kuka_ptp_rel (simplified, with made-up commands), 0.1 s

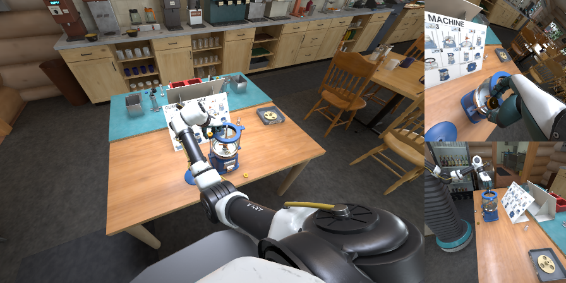R joints 34 -9 75 -41 -93 61, 563 -257 286, 0 1 -100, 42 -91 -1, 35, tips 14 21 124, 23 72 126, 6 71 125, -10 41 61, -22 40 54. Torso joints 459. Base. Head -25 48. Camera 64 -36 839, 61 -28 -74, -42 -91 0

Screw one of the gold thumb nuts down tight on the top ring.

PTP_REL {A1 -1.75, A2 1.98, A3 4.12, A4 7.68, A5 2.27, A6 -11.42}
GRIP(34.8)
